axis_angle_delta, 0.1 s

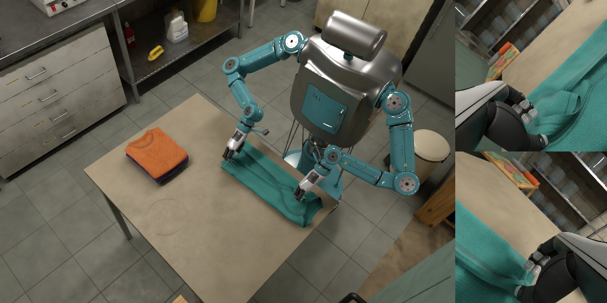R 509 -177 43, 12 0 -99, 99 0 12, 30, tips 15 24 124, 21 70 125, 4 69 125. L 445 159 44, 9 0 -100, -100 0 -9, 30, tips 15 -24 125, 21 -69 125, 4 -69 126. Base. Camera 1204 417 1381, -43 -39 -82, -70 72 2

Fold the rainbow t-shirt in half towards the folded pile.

right position: 0.2 0.0 0.3; rotation: 0.02 1.00 0.00 6.5; gripper: 3.1; thumb: 0.0 0.0 0.1; index: 0.0 0.0 0.0; middle: 0.0 0.0 0.0
left position: 0.2 -0.1 0.2; rotation: -0.01 1.00 0.00 5.4; thumb: 0.0 0.0 0.0; index: 0.0 0.0 0.1; middle: 0.0 0.0 0.0
base: 0.0 0.0 0.0
